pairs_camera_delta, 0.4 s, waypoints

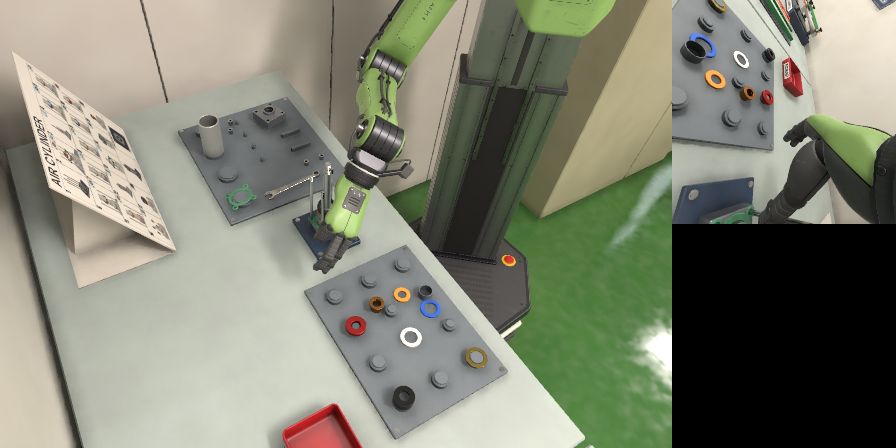R -18 33 1024, -49 49 72, -12 78 -61, 96, tips 15 -11 123, 24 106 124, 6 106 126, -10 40 66. Base. Camera 881, 3 -64 -77

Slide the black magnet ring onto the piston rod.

position x=+1 y=-2 z=-1 thumb thumb_x=+0 thumb_y=-2 thumb_z=-1 index index_x=+0 index_y=+0 index_z=+0 middle middle_x=+0 middle_y=+0 middle_z=+0 ring ring_x=+0 ring_y=+0 ring_z=+0
